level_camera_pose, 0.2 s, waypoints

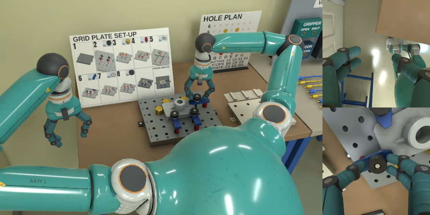R 172 695 892, 1 100 0, -99 1 13, 35, tips 0 -26 145, 12 26 146, -12 25 147. L -245 599 560, 0 100 0, 92 0 40, 54, tips 0 36 145, 12 -34 146, -12 -35 146. Base. Camera 787, 2 65 76, 100 -3 0
R543674473501600500401501513035t500500500i500500500m500500500 L439650390500600500592500540054t500500500i500500500m500500500 B500500500

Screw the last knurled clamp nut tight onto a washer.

Rt500501500 Lt500501500m500499500
